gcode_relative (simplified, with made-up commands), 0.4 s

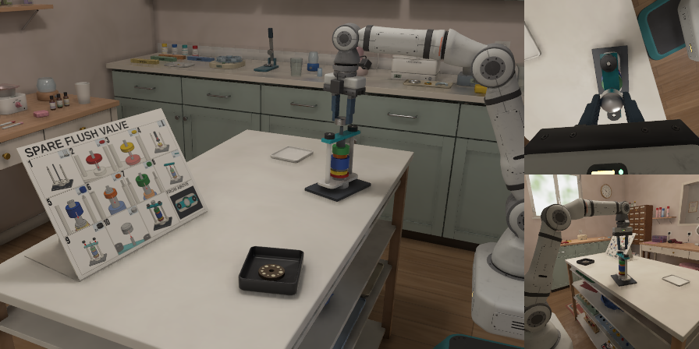R 575 -11 218, 1 0 -100, -92 40 -1, 37. Base. Camera 261 1426 597, 34 -87 -35, -93 -36 0

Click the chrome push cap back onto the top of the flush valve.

G91 G1 X-0.8 Y-1.3 Z-3.6 A0.0 B0.0 C0.0 S0.2
